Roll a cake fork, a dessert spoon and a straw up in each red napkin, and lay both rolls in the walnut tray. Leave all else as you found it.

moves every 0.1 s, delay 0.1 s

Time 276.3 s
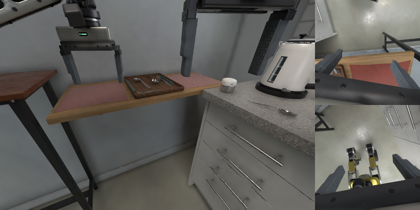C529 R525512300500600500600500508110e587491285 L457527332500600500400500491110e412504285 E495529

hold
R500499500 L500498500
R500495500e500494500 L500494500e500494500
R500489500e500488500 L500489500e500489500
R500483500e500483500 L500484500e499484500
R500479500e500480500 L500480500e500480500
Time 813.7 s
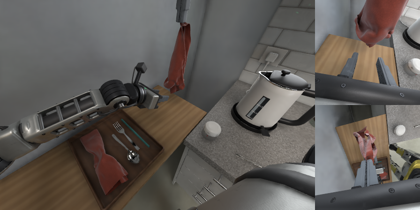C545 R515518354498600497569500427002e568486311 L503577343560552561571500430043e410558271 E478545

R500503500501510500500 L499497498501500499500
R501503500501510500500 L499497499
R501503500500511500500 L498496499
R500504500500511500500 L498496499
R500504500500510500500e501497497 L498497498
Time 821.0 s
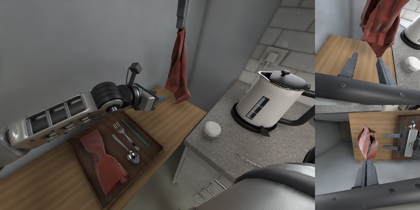C545 R516521355497600502441500419002e569481306 L501576340561550562571500430043e407560268 E478545

R500498500500513500500 L500502499500500500503
R500499500500513500500
R500499499500513500500 L500500500500500500496
R500499500500513500500 L500501500
R500498501500513500500
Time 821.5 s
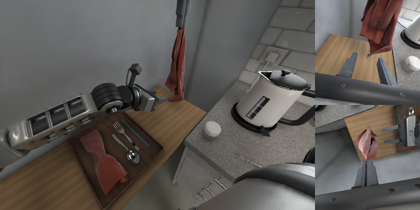C545 R516520355498600503423500436002e569481306 L501576340561550562571500430042e407560268 E478545

R500498500500513500500 L500502499
R500499499500513500500
R500499499500513500500 L500501500
R500499500500513500500e501503503 L500502500500500500503
R500499501500513500500 L500503500
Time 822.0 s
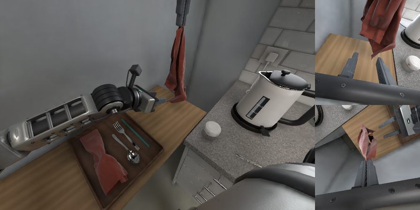C545 R516519354499600504409500457002e569480305 L501577339561550562571500430044e407561268 E478545

R500500501500513500500 L500503501500500500496
R499499500500512500500 L500502500
R499499500500510500500 L500501499
R500499500500508500500
R500499500500506500500 L499501500
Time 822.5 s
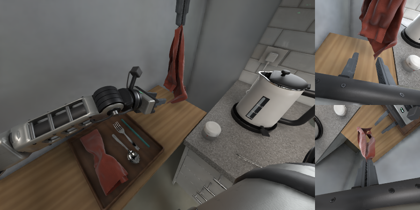C545 R515519355499600504402500478002e568480305 L501578339561550562571500430041e407561267 E478545

hold
R500500500 L500500500
hold
hold
hold
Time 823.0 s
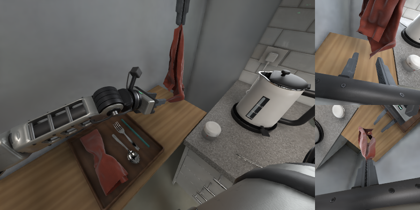C545 R515519355500600504402500482002e568480305 L501578339561550562571500430041e407561267 E478545

hold
hold
hold
hold
hold
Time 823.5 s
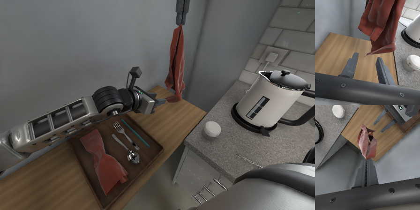C545 R515519355500600504402500482002e568480305 L501578339561550562571500430041e407561267 E478545

hold
hold
hold
hold
hold
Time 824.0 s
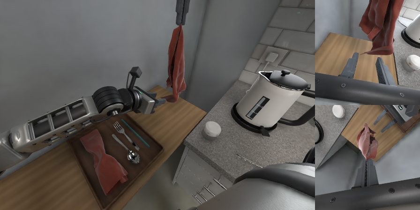C545 R515519355500600504402500482002e568480305 L501578339561550562571500430041e407561267 E478545

hold
hold
hold
hold
hold
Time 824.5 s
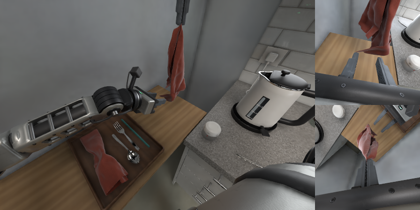C545 R515519355500600504402500482002e568480305 L501578339561550562571500430041e407561267 E478545

hold
hold
hold
hold
hold
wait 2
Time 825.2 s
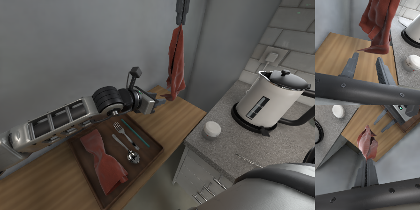C545 R515519355500600504402500482002e568480305 L501578339561550562571500430041e407561267 E478545

hold
hold
hold
hold
hold
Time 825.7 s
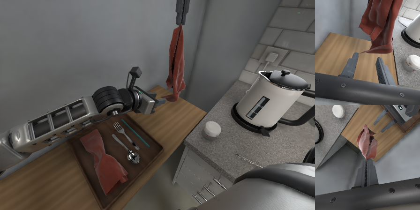C545 R515519355500600504402500482002e568480305 L501578339561550562571500430041e407561267 E478545

hold
hold
hold
hold
hold
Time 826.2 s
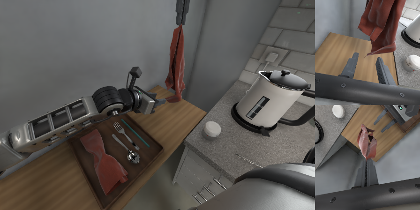C545 R515519355500600504402500482002e568480305 L501578339561550562571500430041e407561267 E478545

hold
hold
hold
hold
hold
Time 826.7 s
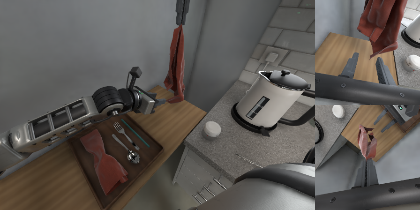C545 R515519355500600504402500482002e568480305 L501578339561550562571500430041e407561267 E478545

hold
hold
hold
hold
hold
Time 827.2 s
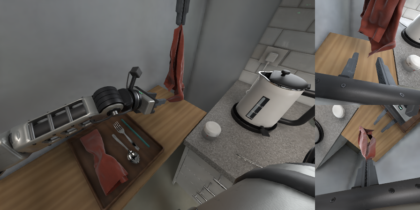C545 R515519355500600504402500482002e568480305 L501578339561550562571500430041e407561267 E478545

hold
hold
hold
hold
hold
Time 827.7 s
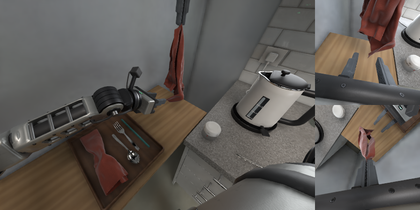C545 R515519355500600504402500482002e568480305 L501578339561550562571500430041e407561267 E478545

R500500500500499500500
R500500500500498500500 L500500499
R501500500500496500500 L500500498
R501501500500494500500 L501499498
R500501500500493500500 L501498497
